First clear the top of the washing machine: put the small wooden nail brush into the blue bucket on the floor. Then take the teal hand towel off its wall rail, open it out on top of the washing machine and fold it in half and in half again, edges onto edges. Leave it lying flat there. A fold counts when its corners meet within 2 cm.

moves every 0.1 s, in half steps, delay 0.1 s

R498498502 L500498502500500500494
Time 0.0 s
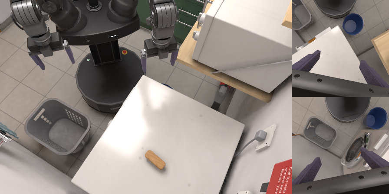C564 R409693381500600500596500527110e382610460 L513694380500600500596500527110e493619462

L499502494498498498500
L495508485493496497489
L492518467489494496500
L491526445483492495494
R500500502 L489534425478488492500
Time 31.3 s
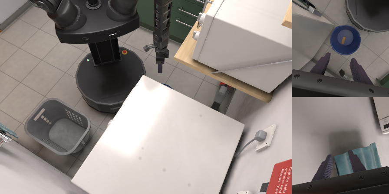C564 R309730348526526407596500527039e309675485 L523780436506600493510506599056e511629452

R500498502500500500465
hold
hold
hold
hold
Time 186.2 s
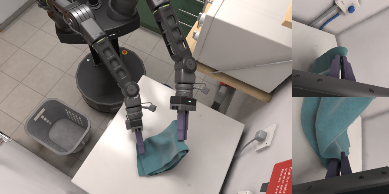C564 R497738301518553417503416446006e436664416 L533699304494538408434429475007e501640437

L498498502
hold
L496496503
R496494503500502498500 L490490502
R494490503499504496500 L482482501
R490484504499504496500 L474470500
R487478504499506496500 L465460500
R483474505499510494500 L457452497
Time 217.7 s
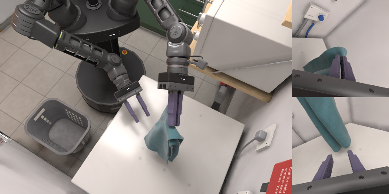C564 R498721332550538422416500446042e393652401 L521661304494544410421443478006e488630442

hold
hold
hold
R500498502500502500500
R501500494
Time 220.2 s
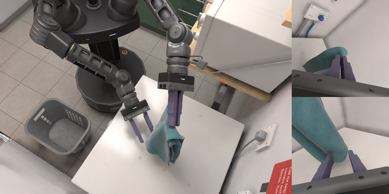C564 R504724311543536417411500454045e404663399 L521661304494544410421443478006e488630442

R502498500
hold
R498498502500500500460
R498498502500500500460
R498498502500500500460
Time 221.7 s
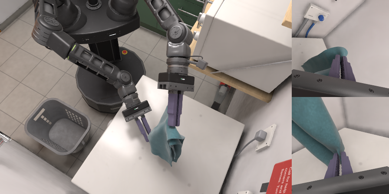C564 R505723310543536417411500454007e406664399 L521661304494544410421443478006e488630442

R498498502500500500494
R498498502
hold
hold
R498498502500500498490
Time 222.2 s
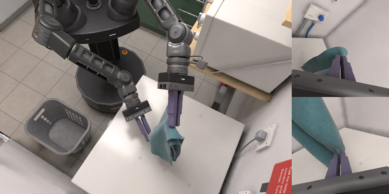C564 R505724310543536417411500454006e406664399 L521661304494544410421443478006e488630442

hold
hold
hold
hold
hold
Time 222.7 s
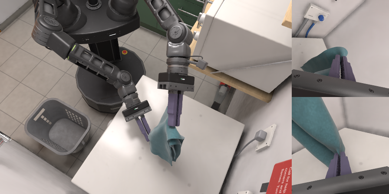C564 R505724310543536417411500454005e406664399 L521661304494544410421443478006e488630442

hold
hold
R498494500497498505500 L503498504
R496490501495496509500 L509498505500500498500
R496486501493492515500 L519500507501500494500
R494480501489488520500 L528502509503498491500
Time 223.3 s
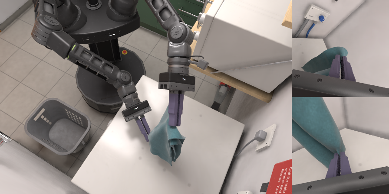C564 R505723310543536417412496453005e406663399 L522662305494544410420444478006e488630442

R492476501486486527500 L536504510502498489500
R492472501483484531500 L540504509502498489500
R494472501483484531500 L542504511504498487500
R494470499483484531500 L542504511504498487500
R496466501483484531500 L540504511504498487500
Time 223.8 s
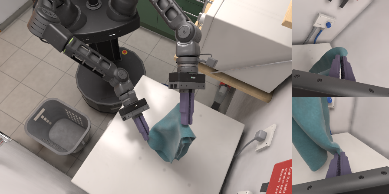C564 R503717309545535418424468444005e405655402 L532663307500547412415453475006e491631441

R498464502483484531500 L539502512504498487500
R500462502483484531500 L539502512502498487500
R502460500481484532500 L540504509502498487500
R502458500481484532500 L540504509504498487500e506518487
R502460502483484531500 L538504510504496489500
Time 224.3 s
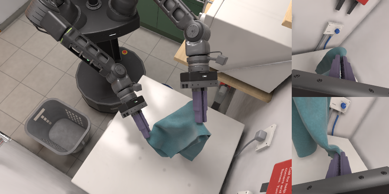C564 R503707309547536419447438442005e407647407 L544665309507549413411464472006e494633440

R502462502484486527500 L532502509502498489500
R502468502486488523500 L530500509502498489500
R502478502491492516500 L521502506
R500486502494494511500 L511500504501500496500
L503498504
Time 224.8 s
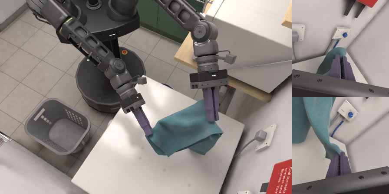C564 R504698309549536420471421447004e410641412 L553666311513551415409473470006e496636438

hold
hold
hold
hold
hold
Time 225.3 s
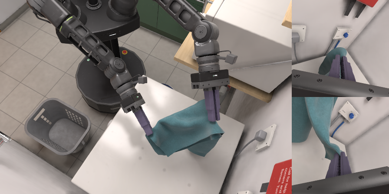C564 R505698309549536420474419447004e410640412 L554666311513551415408474470006e496636438

R496498503
hold
R496498501
hold
hold
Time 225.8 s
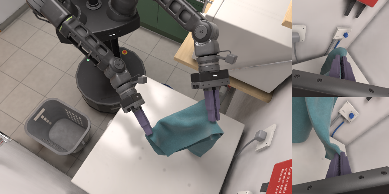C564 R504698309549536420474419447004e410640412 L554666311513551415408474470006e496636438

hold
hold
hold
hold
hold
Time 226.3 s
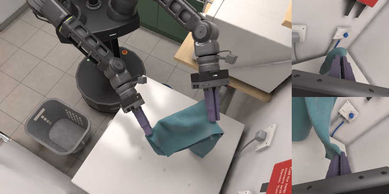C564 R504698309549536420474419447004e410640412 L554666311513551415408474470006e496636438

hold
hold
hold
hold
hold
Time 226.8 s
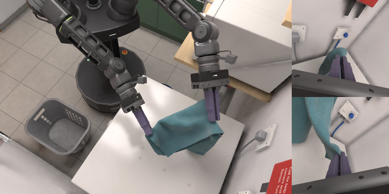C564 R504698309549536420474419447004e410640412 L554666311513551415408474470006e496636438

hold
hold
hold
hold
hold
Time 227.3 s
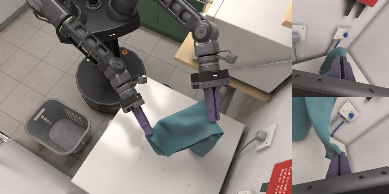C564 R504698309549536420474419447004e410640412 L554666311513551415408474470006e496636438

hold
hold
hold
hold
hold
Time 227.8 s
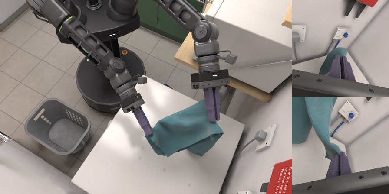C564 R504698309549536420474419447004e410640412 L554666311513551415408474470006e496636438

hold
hold
hold
hold
R496500503 L496502503
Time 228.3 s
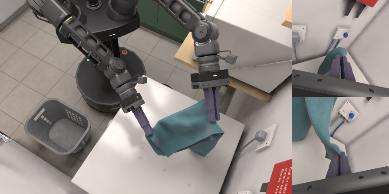C564 R504698309549536420474419447004e410640412 L554666311513551415408474470006e496636438

R492500501498498502500 L494506501
R484500499497498505500 L490512500
R475498498495498505500 L484518499500500500500
R465492498493496507500 L473522497499500504500
R452486494492494512500 L464524494497500507500
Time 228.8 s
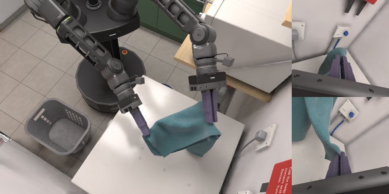C564 R501698308549536420477417449004e407639412 L552670310513551415408473470006e495636438

R439476490490494514500 L456526493495502509500
R436468491488492514500 L450528492496502513500
R438462492486492515500 L448530491496504515500
R439458490486494515500 L448532491494504515500
R446454491486494515500 L450536490494504515500
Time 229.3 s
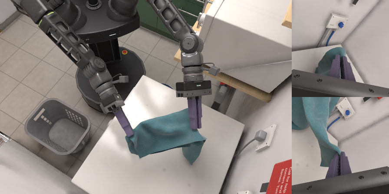C564 R486691306550533420490410457004e395633413 L540678307506549413411463472006e492634439

R454452494486494515500 L450538490496504515500
R462450494486494513500 L452540490496502515500e496512490
R471450495488494510500 L452540490496502513500e496512489
R477450494490494510500 L452540490496502511500e498512490
R483450495489494508500 L452542490496500511500
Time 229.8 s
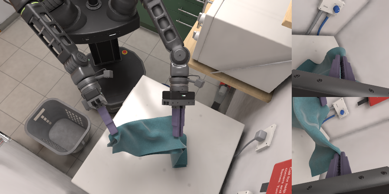C564 R474678303550529419504405468004e387627418 L526689304498546411417450476006e492635438

R492456499489494506500 L454544490496500513500
R498462500491496506500 L454542490496500511500
R509470503493496505500 L456542491498500511500
R517476503493496505500 L456542491498500511500
R521480504495498505500 L456544491495500509500
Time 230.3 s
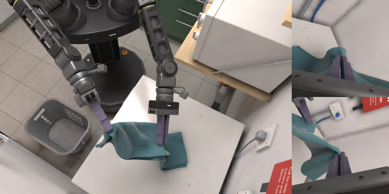C564 R472668302553526419512403477004e385625421 L513702300493543410422441478006e492639435

R523486506495498505500 L458544491495500509500
R521486506 L460540493497500509500e482526481
R517488505496498503500 L466532494497500507500e481524483
R511492504 L475520496499500504500e488518488
R509494505498498500500 L484512499499500504500e495514493
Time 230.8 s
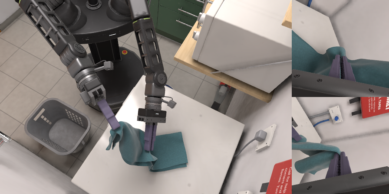C564 R478664303553525419516403481004e390624422 L502714297490540409427434479006e488645431

L492504501e499508494
Le499506496
hold
hold
R500496502
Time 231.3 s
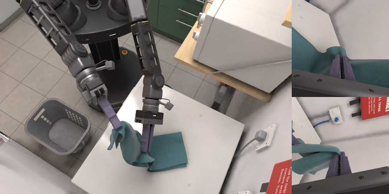C564 R479664303554524419516403482004e391624422 L500716297489539409429433480006e487646430

hold
hold
hold
hold
hold
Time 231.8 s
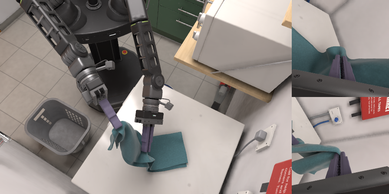C564 R479663303554524419516403482004e391624422 L500715297489539409429433480006e487646430

hold
hold
hold
hold
hold
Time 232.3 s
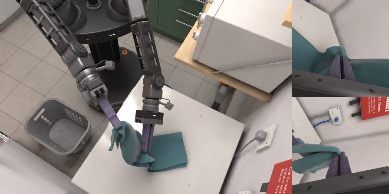C564 R479663303554524419516403482004e391624422 L500715297489539409429433480006e487646430

hold
hold
hold
hold
hold
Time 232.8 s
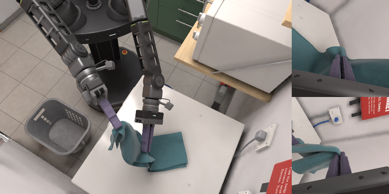C564 R479663303554524419516403482004e391624422 L500715297489539409429433480006e487646430

hold
hold
hold
hold
hold
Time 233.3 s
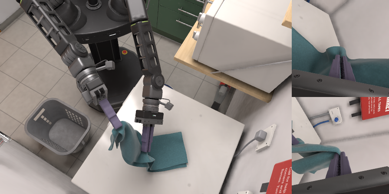C564 R479663303554524419516403482004e391624422 L500715297489539409429433480006e487646430

hold
L498498502500500500525
hold
hold
hold
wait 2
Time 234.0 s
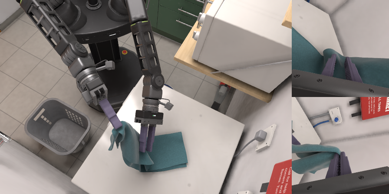C564 R479663303554524419516403482004e391624422 L500715297489539409429433480030e487646430

hold
hold
L501498504
R498494502 L503496508
R498488502 L508490511500500500504
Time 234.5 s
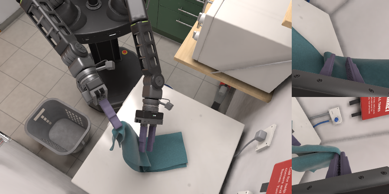C564 R479663303554524419516403482004e391624422 L500715297489539409429433480031e487646430

R498480502 L514484520
R496478503 L517480528502502498513
R490486502 L516478534503502493500
R479498497500500500500 L514480536504502489520
R469516495502500498500 L508486535507502483500
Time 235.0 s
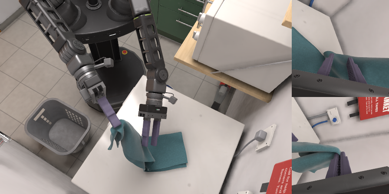C564 R478660303554524419516403482004e391623423 L504712302489541409427435479042e489640434

R461532495501500496500 L498492535510502476509
R454540494501500496500 L494494534512502474500
R452544494503500495500 L491494532514504473500e481474518
R452546494503500495500 L491496532514504473500
R452548494503500495500 L485500533514502475500
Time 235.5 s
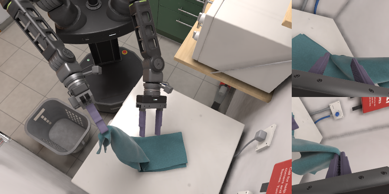C564 R467669301554524419513403479004e379627418 L504709311497551414414455476060e485631440

R452550494505500495500 L479504534514504475500
R450548494507500495500 L473506533512504476500e483486517
R450548494509500494500 L471506531512504478500e464490512
R450548494509500494500 L469510530512504478500
R452548494509500494500 L470510525511504480500
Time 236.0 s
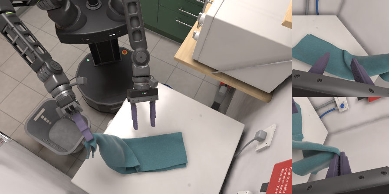C564 R453683298555527421508404473004e365635414 L498710320507561421405479476060e479626446

R453550496511500494500 L469510522509506484500
R455548496511502494500 L470506515506506487500
R459546495509502492500 L471508511504504489500
R463542496509502492500 L473508509503504491500
R467536498507502495500 L477506506501504492500
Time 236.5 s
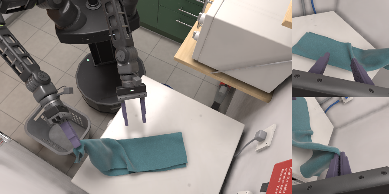C564 R440697296556531423502407464004e354645411 L489712324513565425402495480060e461628447

R478524500505502495500 L485504505
R486514500504500497500 L490502504502502498500
R494508501 L494500503
hold
hold
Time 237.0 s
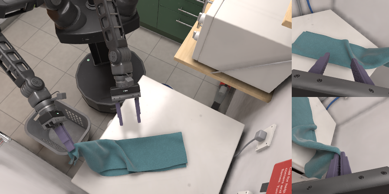C564 R434704295556533424499408460004e349651411 L485714325514565425402500482060e456629448

hold
hold
hold
R505496503 L505500503
hold
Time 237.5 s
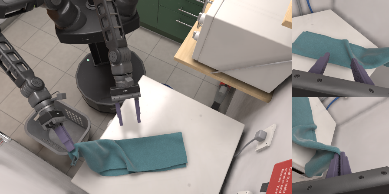C564 R434704295556533424499408460004e349651411 L485714325514565425402500482060e456629448

L505498503
hold
hold
hold
hold
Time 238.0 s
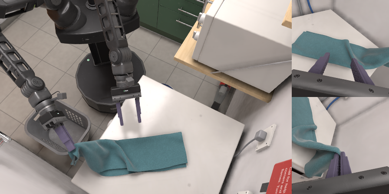C564 R435704295556533424499408460004e349651411 L485714325514565425402500482060e457629448

hold
R509488505 L503498508498500498500
R517478507496502503500 L505496515498498498500
R530464511493504505500 L511496527498496500500
R543452515491502506500 L514496536496494501500
R554438517489502508500 L520494545496494499500
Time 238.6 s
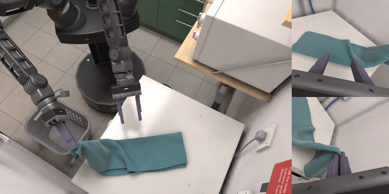C564 R438699296555531422500407463004e353646411 L486714327515564425402500481060e461625450

R560430518486504511500 L521492551496494499500
R562426520484504511500 L517494554496494499500
R562424520484504511500 L517494552496494499500
R560422520484502511500 L517498550496496501500
R562420520482500513500 L519504550496496501500
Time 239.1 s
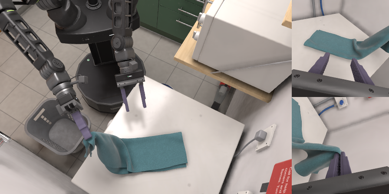C564 R455681301550525417508403475004e369631416 L491712341521560423403501475060e480616459

R562418520480498516500 L519506550496498499500
R563416522478496516500 L517508550496500499500
R563414522478496516500 L516510548496500499500
R561414522478496516500 L516510544
R556414521478494516500 L512510536498500498500
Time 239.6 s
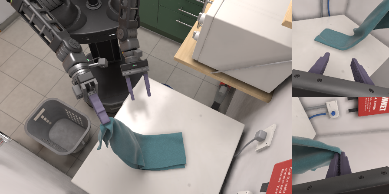C564 R472658306549516415522403494004e383623423 L496714354522557421404500473060e490614466

R554414521478494516500 L511508531496500499500
R552416519476494514500 L510508523
R550416520476494514500 L507510517498500498500
R546416519478496516500 L505510515498500498500
R544416519478496514500 L502508514498500500500
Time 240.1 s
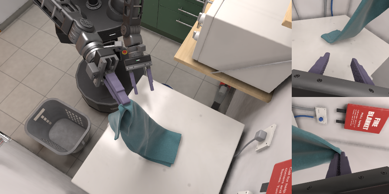C564 R488635311552506415536408516004e393619428 L499717362523554419404500473060e494613468

R538418518478494512500 L504506511498500500500
R531424513480496512500 L503506508498500498500
R522426510482498511500 L501504504
R518430511483498509500 L501504504
R514432510483498509500
